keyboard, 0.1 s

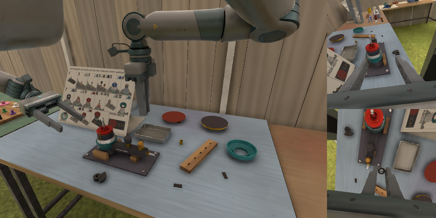R -71 251 536, 1 100 0, 30 0 95, 21. L -350 301 553, 84 40 -36, -39 -1 -92, 78. Base. Camera 431, -1 42 91, 100 2 0

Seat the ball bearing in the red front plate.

R> a20 r1 x6
